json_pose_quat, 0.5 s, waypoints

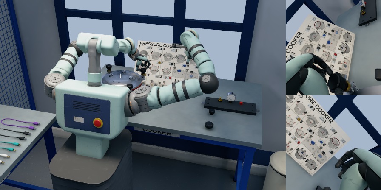R 473 -378 1141, 0 0 -100, 100 -5 0, 28, tips 13 11 90, 13 67 91, 5 36 62. L 509 -107 1035, 0 1 -100, -75 66 0, 18, tips 14 -17 91, 14 -60 92, 5 -36 55. Base. Camera -1154 -607 1924, 82 25 -52, 28 -96 -1
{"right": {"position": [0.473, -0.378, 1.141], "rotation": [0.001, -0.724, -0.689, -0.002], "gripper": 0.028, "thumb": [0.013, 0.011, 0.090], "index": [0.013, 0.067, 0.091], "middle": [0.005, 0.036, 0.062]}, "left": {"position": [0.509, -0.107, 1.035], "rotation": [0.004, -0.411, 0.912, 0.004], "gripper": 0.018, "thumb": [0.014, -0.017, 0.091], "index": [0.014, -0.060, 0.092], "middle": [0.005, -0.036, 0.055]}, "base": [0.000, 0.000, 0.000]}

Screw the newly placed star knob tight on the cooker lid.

{"right": {"rotation": [0.001, -0.726, -0.687, -0.002], "gripper": 0.027}, "left": {"position": [0.510, -0.109, 1.034], "rotation": [0.000, 0.125, 0.992, 0.002], "gripper": 0.004, "thumb": [0.014, -0.024, 0.088], "index": [0.015, -0.051, 0.088], "middle": [0.005, -0.037, 0.053]}}
